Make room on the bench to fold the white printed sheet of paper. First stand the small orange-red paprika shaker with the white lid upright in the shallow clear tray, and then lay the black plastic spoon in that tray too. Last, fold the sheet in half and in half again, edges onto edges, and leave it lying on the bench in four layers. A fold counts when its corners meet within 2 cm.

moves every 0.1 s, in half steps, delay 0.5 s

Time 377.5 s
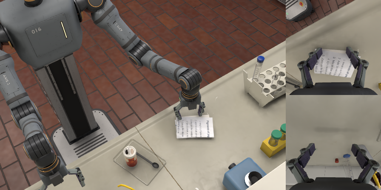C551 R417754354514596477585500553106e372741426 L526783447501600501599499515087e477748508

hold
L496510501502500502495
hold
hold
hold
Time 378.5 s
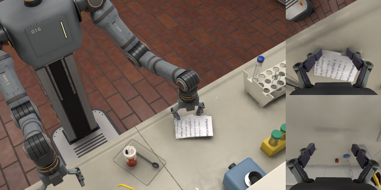C551 R417754354514596477585500553106e372741426 L525784446502600501599498515092e476749508

L497502503
L497500503
hold
L499500504
L499498504500500502496
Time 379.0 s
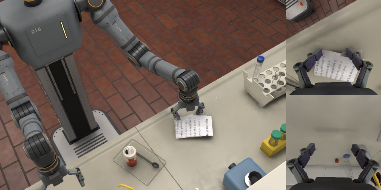C551 R417754354514596477585500553106e372741426 L524784446501600501599499515091e476749508

L500498502500500502509
L498498502500500500490
hold
L498500502500500500505
hold
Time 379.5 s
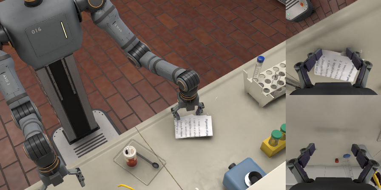C551 R417754354514596477585500553106e372741426 L524784446501600502599499515090e476749508

L500506502500500500507
hold
hold
hold
hold
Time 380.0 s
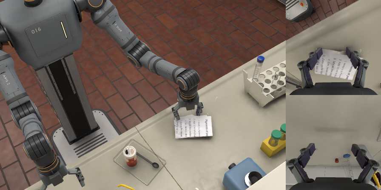C551 R417754354514596477585500553106e372741426 L524783446501600501599499515085e476749508

hold
hold
hold
L500502502499500504500
L498502502499500506503
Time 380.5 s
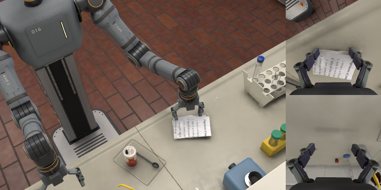C551 R417754354514596477585500553106e372741426 L524783446501600501599499515093e476749508

hold
L493506503500500502507
L491508502
L492506500500500500505
L492506500
L492504500
hold
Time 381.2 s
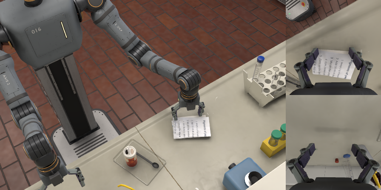C551 R417754354514596477585500553106e372741426 L524783446499600501599501515094e477748508

hold
hold
L498506502500500498500
L497508503501500494500
L497508503
